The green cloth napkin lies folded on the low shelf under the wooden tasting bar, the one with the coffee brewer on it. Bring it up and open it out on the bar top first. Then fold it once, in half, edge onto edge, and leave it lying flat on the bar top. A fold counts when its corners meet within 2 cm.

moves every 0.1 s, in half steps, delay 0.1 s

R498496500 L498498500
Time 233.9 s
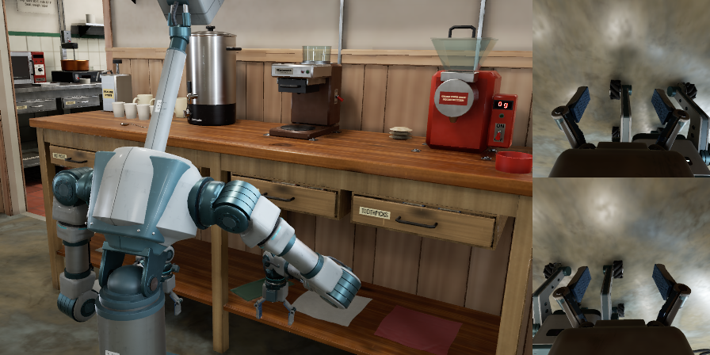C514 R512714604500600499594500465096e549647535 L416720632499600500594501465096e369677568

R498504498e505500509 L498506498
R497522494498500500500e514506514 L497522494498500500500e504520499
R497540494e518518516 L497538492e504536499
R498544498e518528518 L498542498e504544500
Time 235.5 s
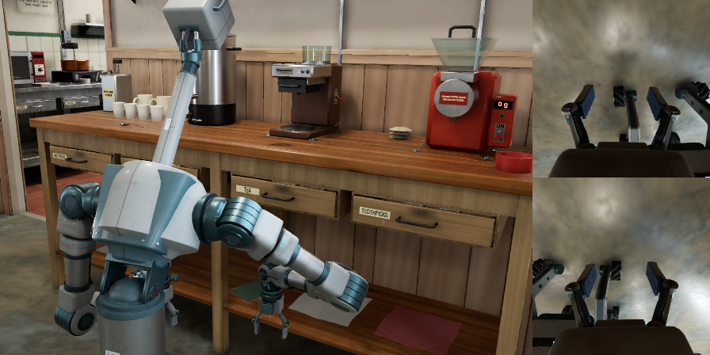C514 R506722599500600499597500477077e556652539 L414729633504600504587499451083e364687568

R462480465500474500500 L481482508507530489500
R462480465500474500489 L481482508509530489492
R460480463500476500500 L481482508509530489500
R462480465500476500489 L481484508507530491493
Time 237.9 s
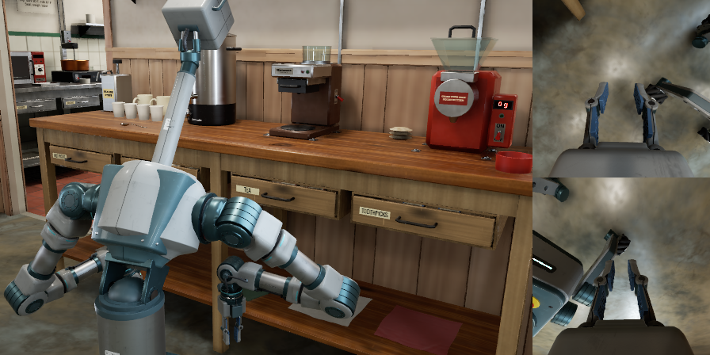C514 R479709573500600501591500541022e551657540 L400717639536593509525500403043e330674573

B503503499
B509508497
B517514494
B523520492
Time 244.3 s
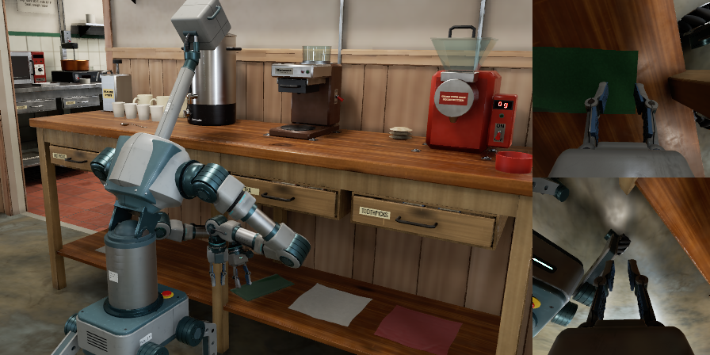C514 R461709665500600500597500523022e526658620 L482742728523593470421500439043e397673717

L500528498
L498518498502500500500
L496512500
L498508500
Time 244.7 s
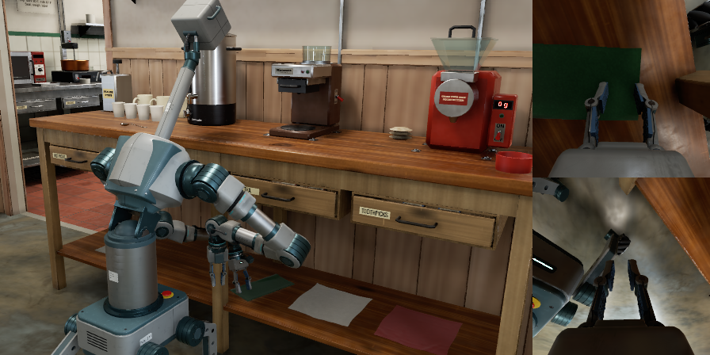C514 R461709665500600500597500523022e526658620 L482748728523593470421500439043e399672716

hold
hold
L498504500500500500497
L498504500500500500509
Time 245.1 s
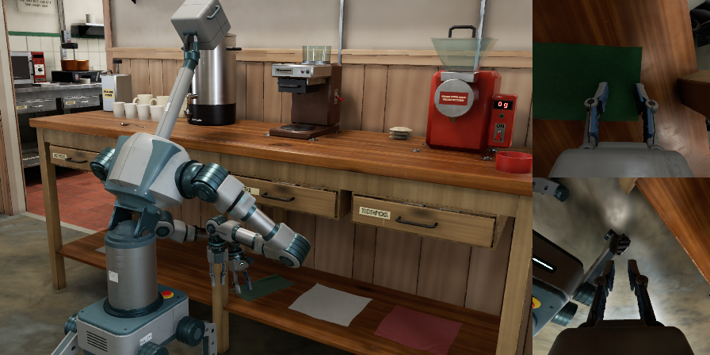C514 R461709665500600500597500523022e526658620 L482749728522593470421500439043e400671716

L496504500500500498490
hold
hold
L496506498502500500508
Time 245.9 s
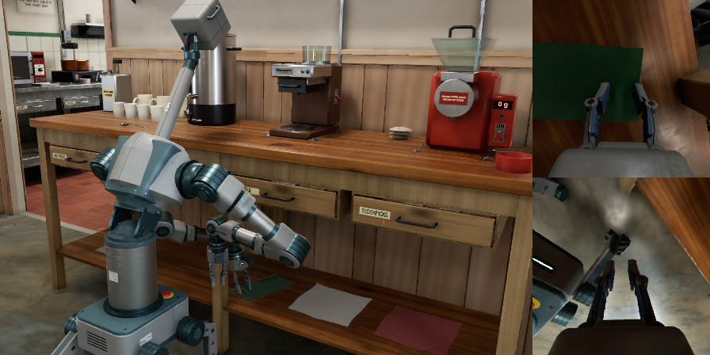C514 R461709665500600500597500523022e526658620 L482749729523593471421500439042e400672716

L496502500500502500490
L496502500500502500490
L496502498500500500490
L496504498500498500490
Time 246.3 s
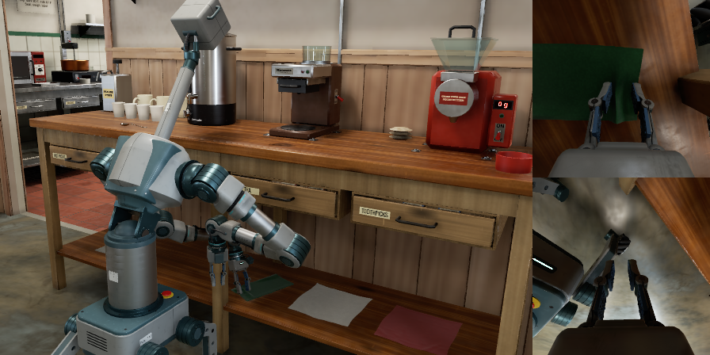C514 R461709665500600500597500523022e526658620 L482749729523593471420500440033e400671716

L496504498500500500490
L496504498500502500490
L496504498500500500490
L496506500500498500491
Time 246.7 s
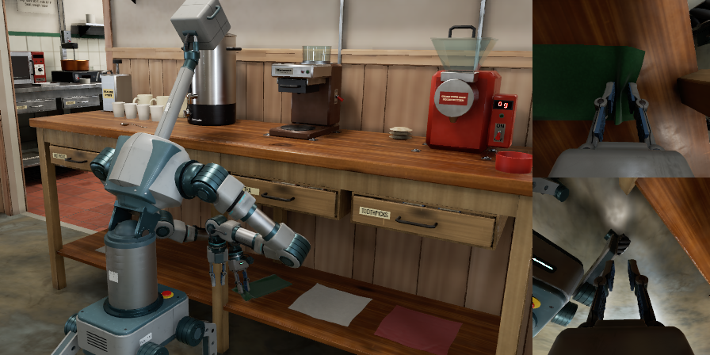C514 R461709665500600500597500523022e526658620 L482749729522593470420500440018e400671716

L496506500500500500493
hold
L496504500500500498495
hold
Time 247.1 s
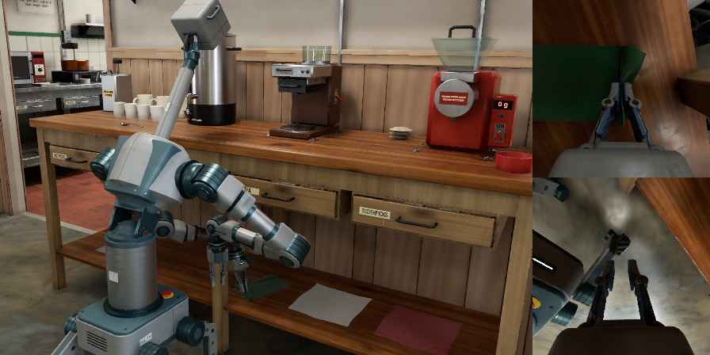C514 R461709665500600500597500523022e526658620 L482749729522593470420500439005e400671716

hold
L496502498
L492486501502502500500
L490470503
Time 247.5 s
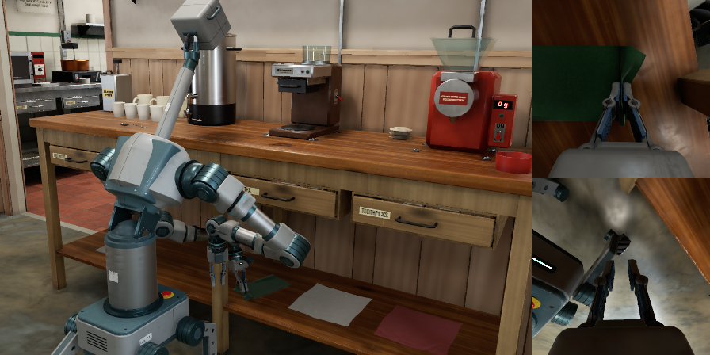C514 R461709665500600500597500523022e526658620 L482749729523593470421500439003e400672716

L489456505500500500500
L489454505
L487456504
L490460503
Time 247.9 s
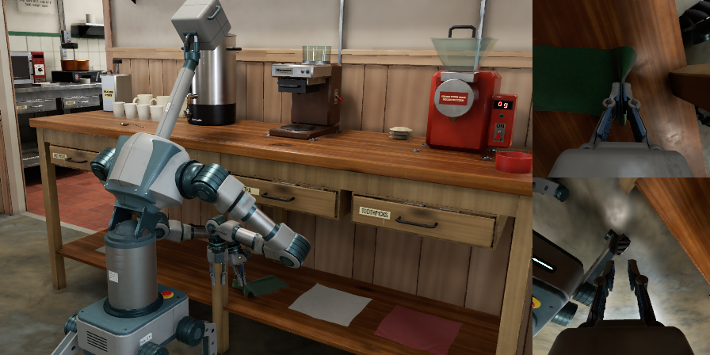C514 R461709665500600500597500523022e526658620 L480740730523593471420501440003e393674718

L494474503
hold
hold
hold
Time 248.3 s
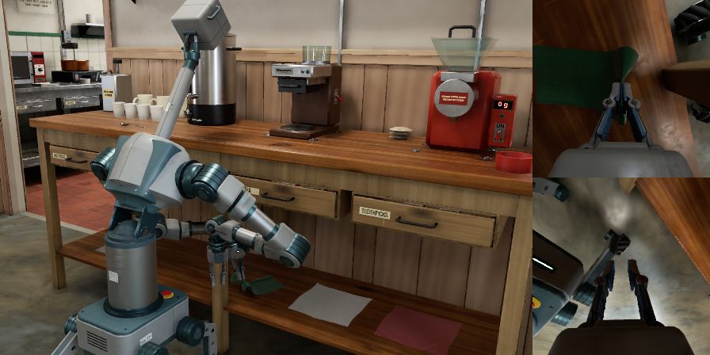C514 R461709665500600500597500523022e526658620 L479736731523593471420501440003e392674719

hold
hold
L481484506500486500500
L464472514500470500500
L459468519500466500500
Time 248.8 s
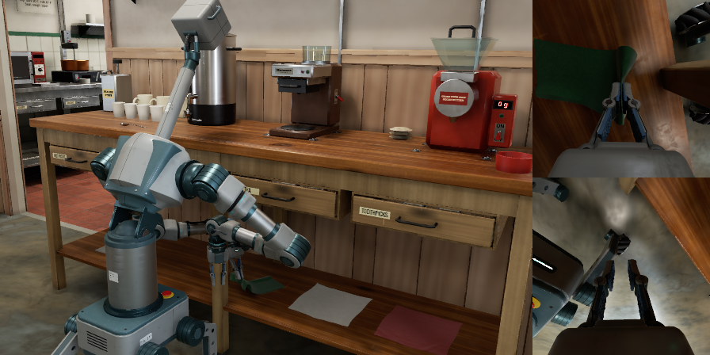C514 R461709665500600500597500523022e526658620 L475733732526593474427501431003e386677718

L459470519500466500500
L460472517500468502500
L460474515500470502500
L462474515500472502500
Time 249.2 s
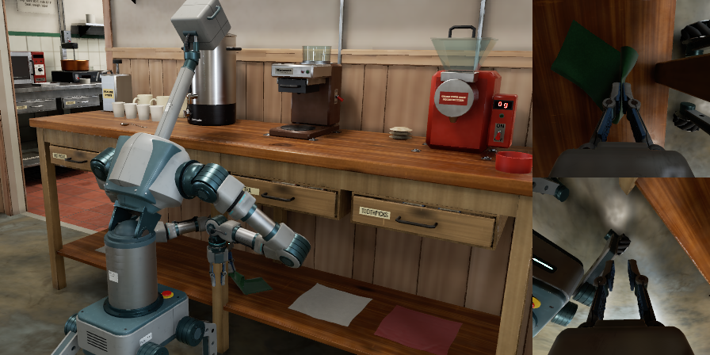C514 R461709665500600500597500523022e526658620 L468728735530593480444501417003e378680717

L462474517502474502500
L462476517501476504500
L460478515501478504500
L462480515500480504500
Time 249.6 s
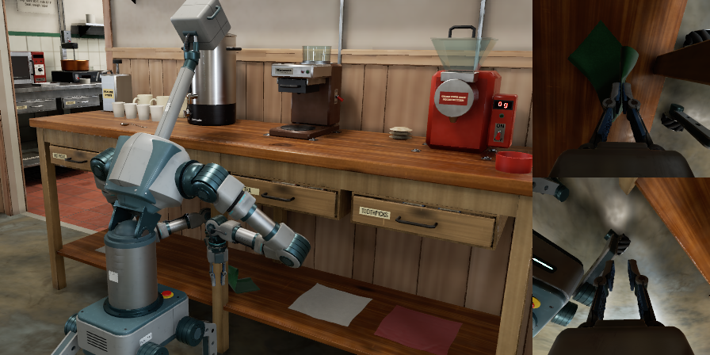C514 R461709665500600500597500523022e526658620 L458722739532594488463501407003e368682715

L462480515500482504500
L462480515501484506500
L462482513501484506500
L460486501501486506500
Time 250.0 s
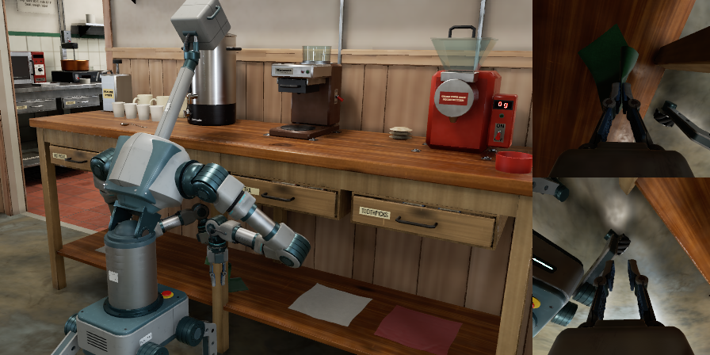C514 R461709665500600500597500523022e526658620 L450719742529595493475500403003e362682714

L453486488503488510500
L447486471502488512500e475508477
L443488457502490514500
L438490450502492516500
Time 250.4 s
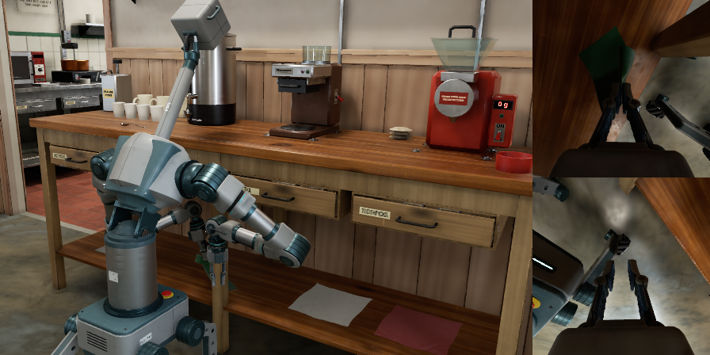C514 R461709665500600500597500523022e526658620 L439716737522598497484501401003e355684710

L434488449502496516500
L433486451502498514500
L433486455501500512500
L431484457501502512500
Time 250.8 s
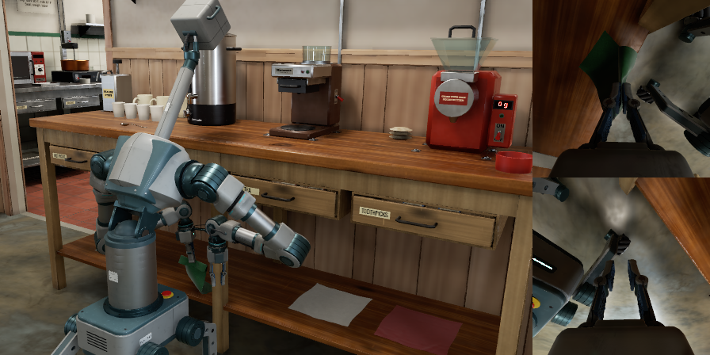C514 R461709665500600500597500523022e526658620 L426714727513599499487501401003e348684706

L429484457501504512500
L427482457501504512500
L423482456501504510500
L421480456501508510500
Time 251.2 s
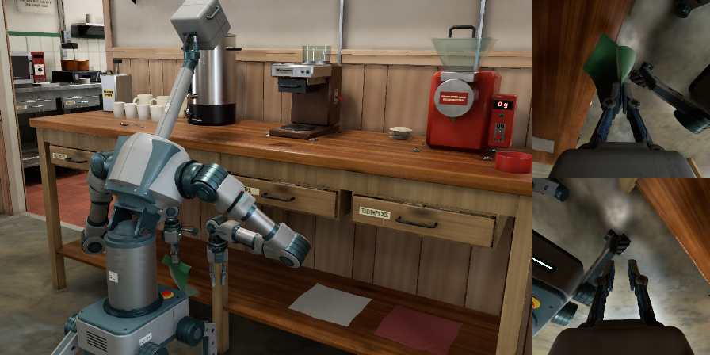C514 R461709665500600500597500523022e526658620 L408710717504600500484501401003e332682700

L425480458501510510500
L453488472
L483496488
hold
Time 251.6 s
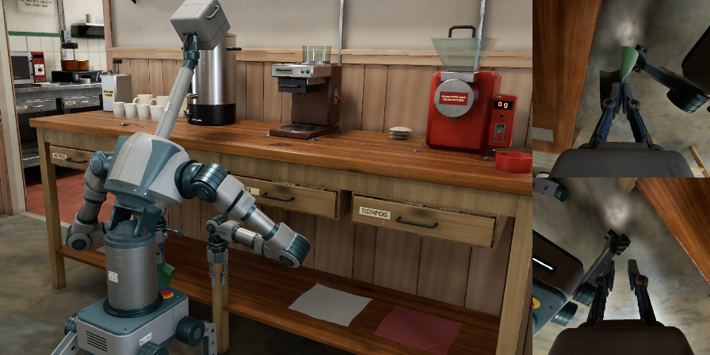C514 R461709665500600500597500523022e526658620 L398707711500600501480501402003e324679698

hold
hold
hold
hold
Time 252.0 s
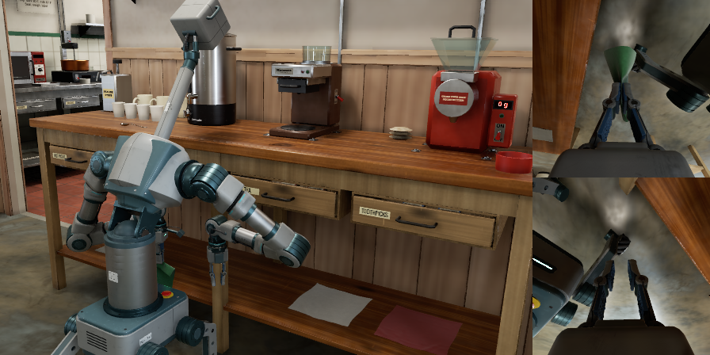C514 R461709665500600500597500523022e526658620 L398707711500600500480500402003e324679698

L500500498
hold
L500498500
hold
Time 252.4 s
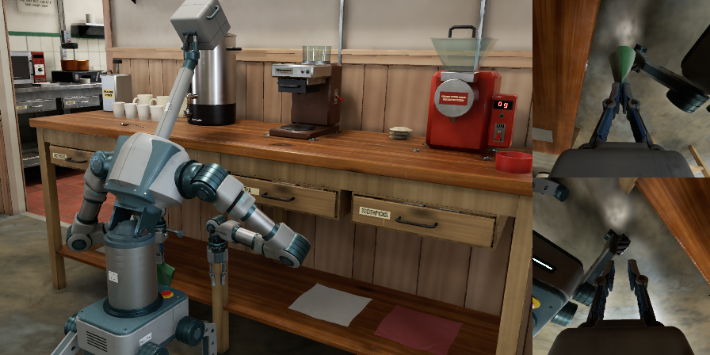C514 R461709665500600500597500523022e526658620 L398708710500600500480500402003e324679698

hold
hold
hold
R500494500 L500494500
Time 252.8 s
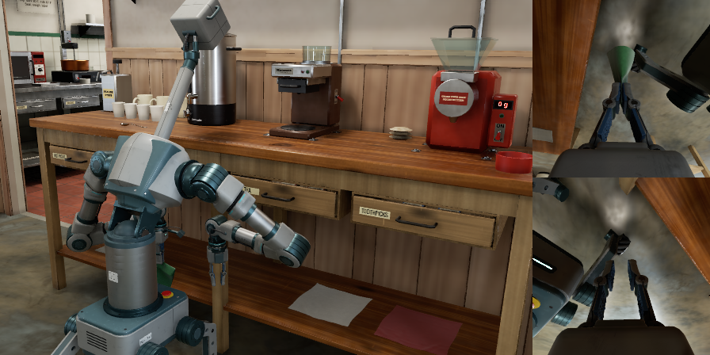C514 R461709665500600500597500523022e526658620 L398708711500600500480500402003e324679698

R500488500e502488502 L500488500e504494499
R500480502e503476504 L500480500e504484502
R500474502502500498500e503466504 L500474500e501474506
R500468500e502458502 L500468500502500500500e499468508
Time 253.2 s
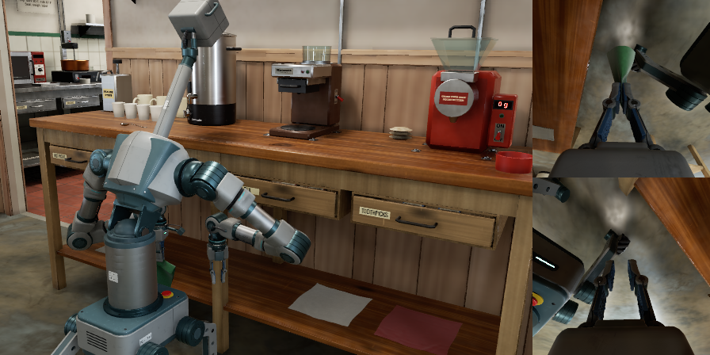C514 R461705666501600501597499523022e526653621 L399704711500600501480501402003e324676699

R500460500e502450500 L500460500e499460508
R500452500e502444500 L500452500e501456508
R500448500500500500500e502442500 L500448500e501454508
R500446498e502442500 L500446500e501454508
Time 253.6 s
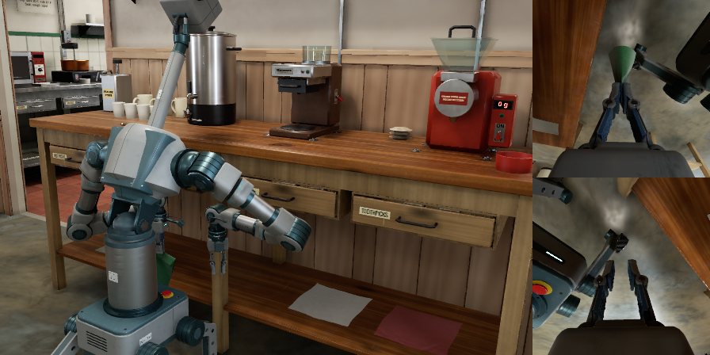C514 R461695666501600502597498523022e526641621 L399694711500600502480502402003e324666700

R498448498e500442500 L498448500500500500500e501454506
R500452500e500444500 L498452500e500454504
R500456500e498446498 L500454500e500454504
R498456500e499446496 L500456500e500454504
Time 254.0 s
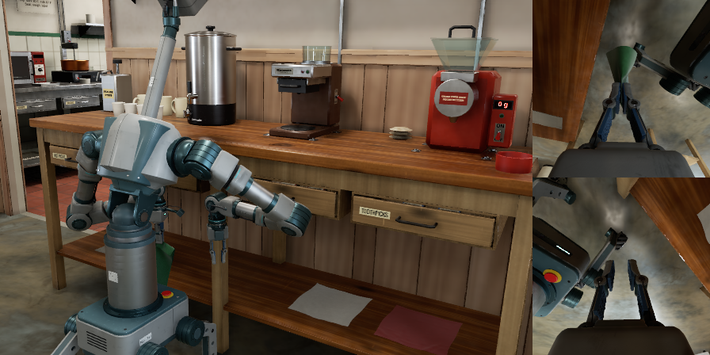C514 R461685666501600501597498523022e526629620 L399683711500600502480502402003e324656701

R498454498e498446498 L498456500e498454502
R498454498e498446498 L498454498e500454502
R500458500e497448496 L500456498e500454502
R500456500e497448496 L500456500e500454502
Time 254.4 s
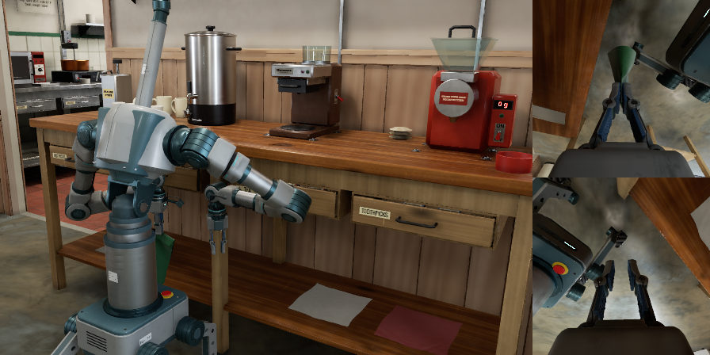C514 R461675666501600501597498523022e525617620 L399674711500600502480502402003e324645702

R498456498e497448496 L500458500e498454502
R498454498e498446498 L500456498e498452502
R498454498e498446498 L498452498e500452504
R498456498e497448496 L498454500e498454502
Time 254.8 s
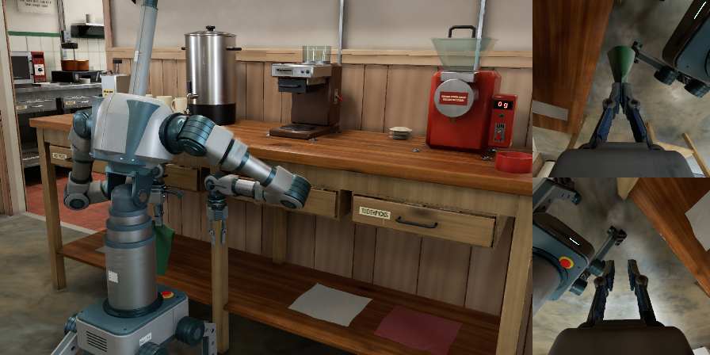C514 R461667666501600501597498523022e525608619 L399666711500600502480502402003e323637702

R500456498e497448496 L498456500e500454502
R500456500e496450498 L500456498e500454502
R498456500e496450498 L500456498e500454502
R498458498e496450498 L498458498e498454502
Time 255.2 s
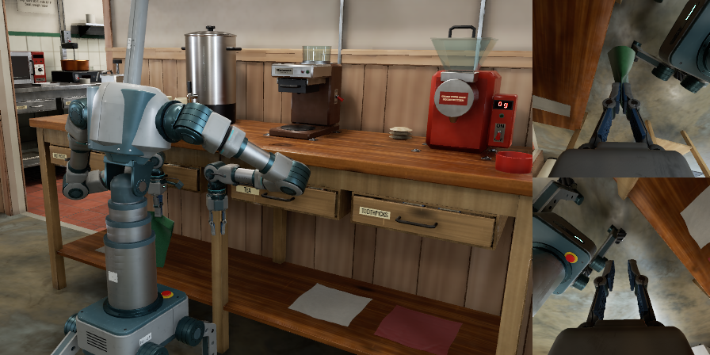C514 R461657666501600501597498523022e524594618 L399655711500600502480502402003e323624702

R500456498e497450496 L498458498e498454502
R500456498e496452498 L498456498e500454502
R498456498e496452498 L498454500e500454502
R498456498e496452498 L498456500e500454502
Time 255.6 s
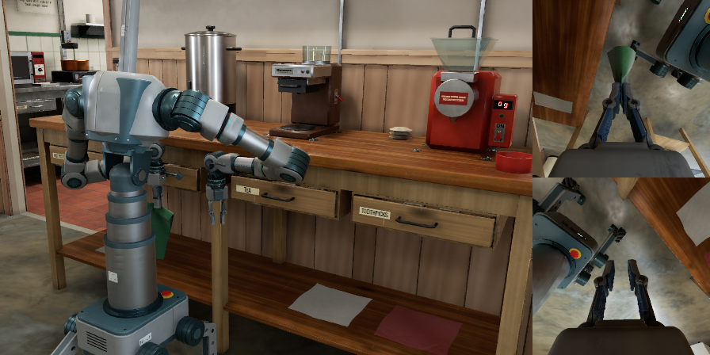C514 R461648666501600501597499523022e523583617 L399646711500600502480502402003e322614702

R498458500e496452498 L498460498e500454502
R498458500e496452500 L498458498498500500500e500454502
R498456498e498452498 L500456498e500454502
R498458498e496454498 L500458498e500454502
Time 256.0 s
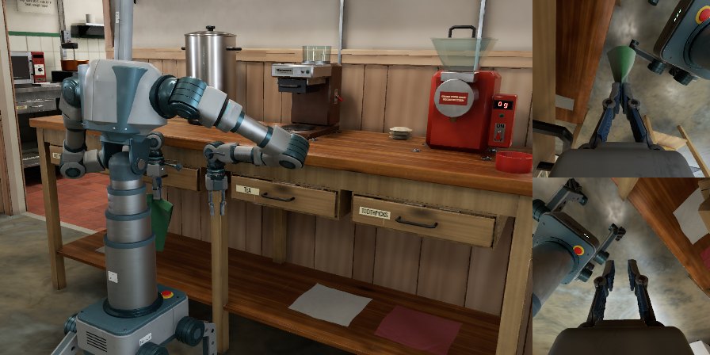C514 R461639666501600501597498523022e522573617 L399638711500600501480501402003e322604703

R498456498498500502500e498454498 L498458498e500454504
R498458498e498454500 L498458498e500456504
R500460500e498456500 L498458498e501456504
R498464498e496458498 L498462498e500456502
